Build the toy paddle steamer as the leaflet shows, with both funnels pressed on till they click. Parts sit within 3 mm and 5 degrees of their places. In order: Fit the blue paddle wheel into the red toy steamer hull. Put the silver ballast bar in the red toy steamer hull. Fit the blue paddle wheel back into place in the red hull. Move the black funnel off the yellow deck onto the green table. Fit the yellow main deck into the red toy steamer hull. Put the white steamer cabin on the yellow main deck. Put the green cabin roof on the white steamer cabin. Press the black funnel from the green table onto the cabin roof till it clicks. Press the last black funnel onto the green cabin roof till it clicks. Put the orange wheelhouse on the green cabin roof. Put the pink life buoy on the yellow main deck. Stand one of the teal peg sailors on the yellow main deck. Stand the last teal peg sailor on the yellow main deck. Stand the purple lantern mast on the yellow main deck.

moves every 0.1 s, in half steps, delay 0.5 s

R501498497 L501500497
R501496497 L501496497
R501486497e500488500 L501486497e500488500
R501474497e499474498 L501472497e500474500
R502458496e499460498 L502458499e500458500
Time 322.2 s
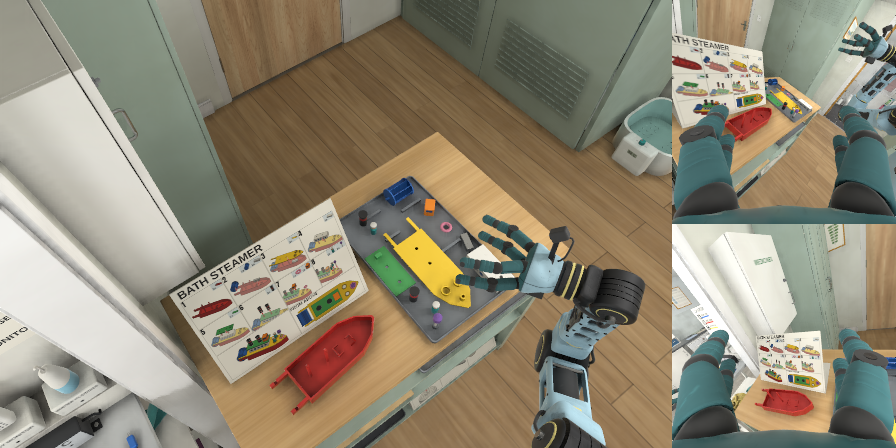C558 R546687352412509546546535582112t519434631i519566631m481566631r481434631e598758326 L462726261534518592589462474112t519566631i519434631m481434631r481566631e460758149

R502446496e501448502 L502446499e498448501
R502434496e506434506 L501434497e495442503
R502436499e503436505 L501436497e497442502
R502436499e502438503 L501438497e497444502
R502442499e501444502 L502442499e498446501
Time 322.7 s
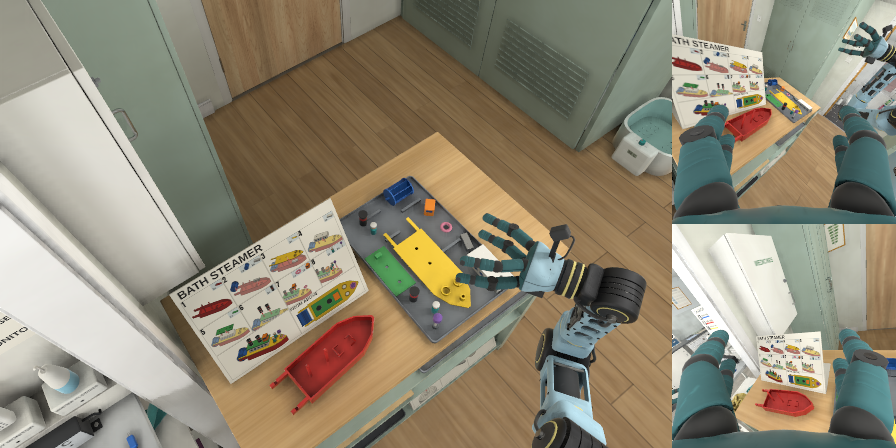C558 R546686352412509546546535582112t519434631i519566631m481566631r481434631e598757327 L462724261534518592589462474112t519566631i519434631m481434631r481566631e460757149

R501446497e500448500 L501446497e500448500
R501448497e499450498 L501448497e500450500
R502446496e500448500 L501448497e500448500
R502446496e500448500 L501446497e500448500
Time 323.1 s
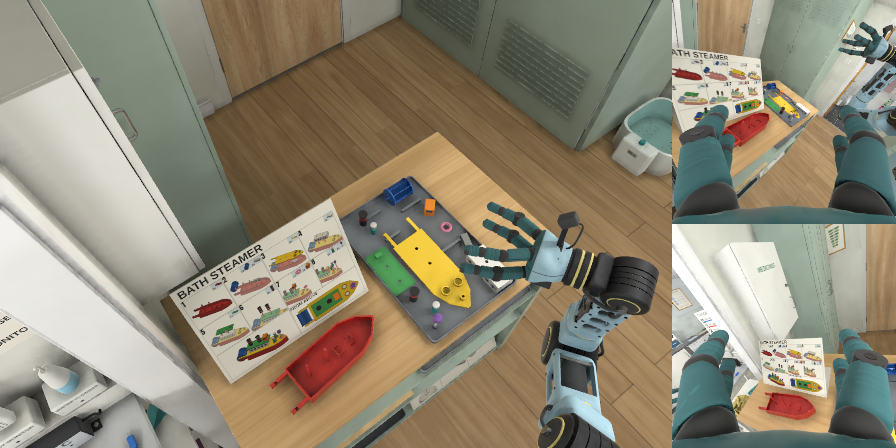C558 R546676352412509546546535582112t519434631i519566631m481566631r481434631e599747327 L462714261534518592589462474112t519566631i519434631m481434631r481566631e460747149

R502446496e500448500 L503446498e500448500
R501448497e499450498 L503448498e502450499
R501448497e499450498 L502448499e502448499
R501446497e499448498 L501448497e502448499
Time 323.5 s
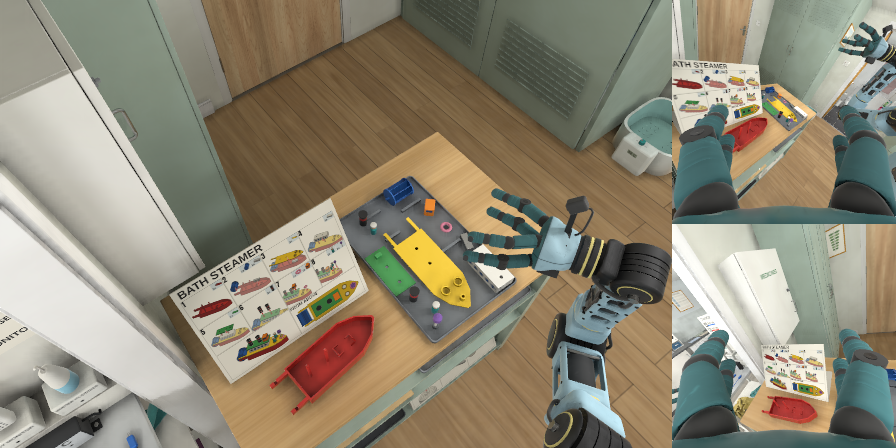C558 R546666352412509546546535582112t519434631i519566631m481566631r481434631e599737328 L462705261534518592589462474112t519566631i519434631m481434631r481566631e459738149

R501444497e500446500 L501446497e500446500
R501448497e499450498 L501448497e502448499
R503456498e494458494 L501456497e505452497
R503470498e493472492 L501470497e505464497
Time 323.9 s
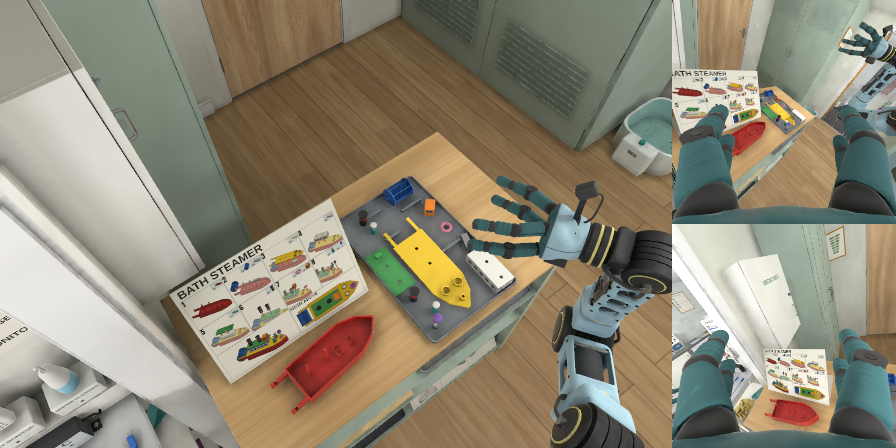C558 R546657352412509546546535582112t519434631i519566631m481566631r481434631e599728328 L462696261534518592589462474112t519566631i519434631m481434631r481566631e459729149

hold
hold
hold
hold
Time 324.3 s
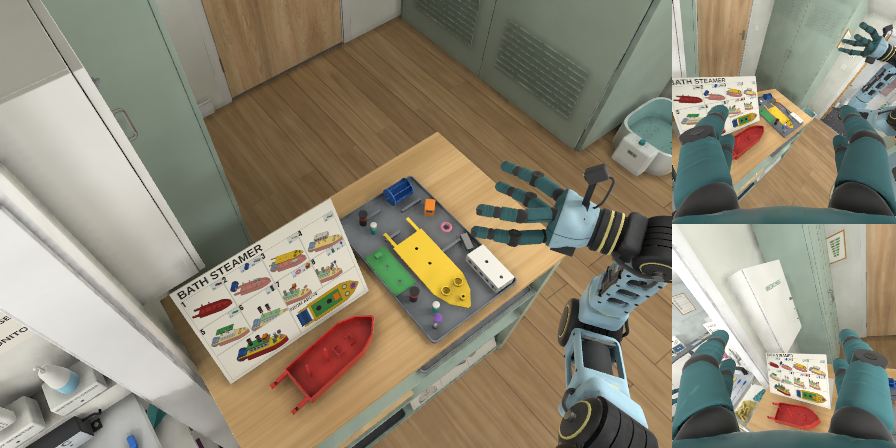C558 R546649352412509546546535582112t519434631i519566631m481566631r481434631e599719327 L462687261534518592589462474112t519566631i519434631m481434631r481566631e460720149

R501498497 B500498501
B501491504
B504480508
B506467513
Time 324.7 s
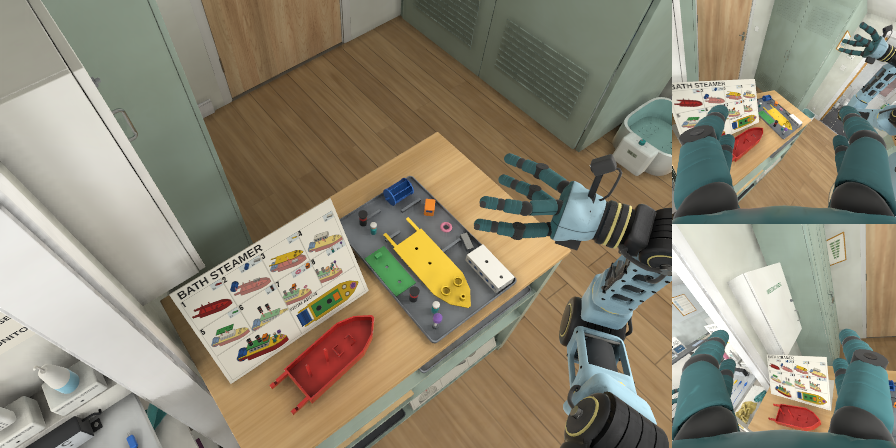C558 R546645352412509546546535582112t519434631i519566631m481566631r481434631e598716326 L462683261534518592589462474112t519566631i519434631m481434631r481566631e460716149

B508457517
B509449520
B510444522
B510442523
B510443523
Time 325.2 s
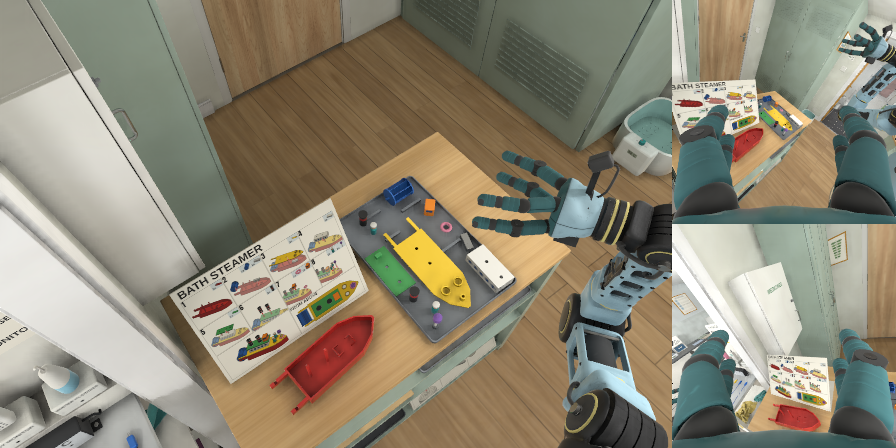C558 R546644353411509545545534582112t519434631i519566631m481566631r481434631e598716331 L462683261533518593589462475112t519566631i519434631m481434631r481566631e463716151

B510447521
B509454518
B507462515
R499496489 B504473511
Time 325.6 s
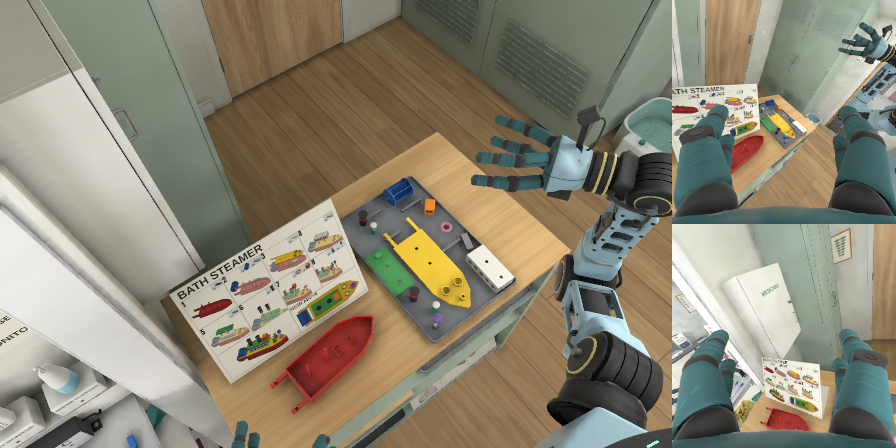C558 R547645374409509540540535585112t519434631i519566631m481566631r481434631e600716352 L469683277528518594591462481112t519566631i519434631m481434631r481566631e475716165

B502485506
hold
hold
hold
